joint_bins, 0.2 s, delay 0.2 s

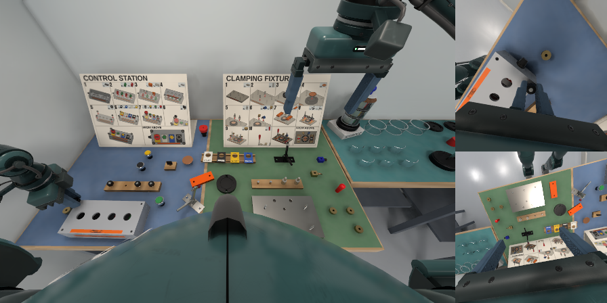R joints 96 44 -64 113 -73 115 -106, 377 -177 1241, 0 0 -100, 0 100 0, 110. L joints 27 91 -55 106 -97 63 134, 324 478 931, 0 -1 -100, 89 45 0, 18. Torso joints 506. Base. Head 0 50. Camera 106 0 1430, 64 0 -77, 0 -100 0

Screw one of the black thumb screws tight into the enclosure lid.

128 128 128 128 128 128 128 255 126 128 130 127 129 128 36 0 128 128 128 128 128 128
